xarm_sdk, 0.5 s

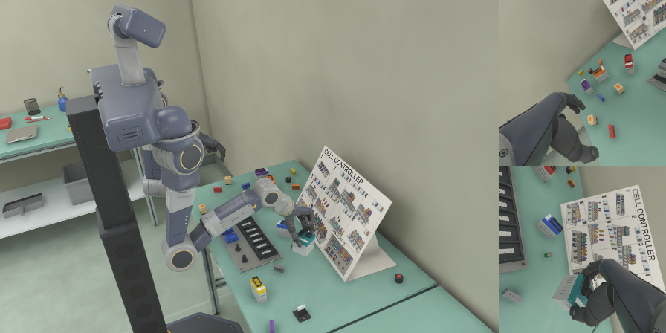R 419 -233 124, 13 -38 -92, 82 55 -12, 50, tips 15 14 124, 24 79 125, 6 79 125, -10 43 56, -22 41 51. L 308 382 151, 0 0 -100, -100 8 0, 74, tips 15 -2 124, 24 -91 125, 6 -91 125, -10 -40 66, -21 -40 59. Base. Camera -68 -1171 986, 29 82 -49, 92 -38 -9
right.set_servo_cartesian([418.6, -233.0, 123.9, -172.8, 22.6, 126.7])
right.set_gripper_position(445)
right.move_thumb(15.1, 13.8, 124.4)
right.move_index(23.7, 79.0, 125.5)
right.move_middle(6.4, 79.0, 125.2)
right.move_ring(-9.8, 42.7, 56.0)
right.move_little(-21.9, 41.3, 51.1)
left.set_servo_cartesian([307.7, 381.6, 151.0, 179.9, 0.0, -94.8])
left.set_gripper_position(657)
left.move_thumb(15.3, -1.9, 124.2)
left.move_index(23.7, -91.1, 125.5)
left.move_middle(6.4, -90.9, 124.8)
left.move_ring(-9.8, -40.1, 66.0)
left.move_little(-21.0, -39.5, 59.0)
base.move(0.0, 0.0, 0.0)

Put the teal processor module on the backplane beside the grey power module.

right.set_servo_cartesian([394.0, -107.3, 132.4, -173.7, 24.3, 107.7])
right.set_gripper_position(310)
right.move_thumb(16.1, 36.7, 120.4)
right.move_index(22.6, 67.5, 123.9)
right.move_middle(6.1, 67.6, 122.3)
right.move_ring(-9.9, 42.9, 55.9)
right.move_little(-21.6, 41.3, 51.1)
left.set_servo_cartesian([307.8, 381.7, 150.9, 179.9, -0.1, -94.8])
left.set_gripper_position(658)
left.move_thumb(15.2, -1.3, 124.2)
left.move_index(23.7, -91.3, 125.5)
left.move_middle(6.4, -91.1, 124.8)
left.move_ring(-9.8, -40.2, 65.2)
left.move_little(-20.8, -39.5, 59.2)
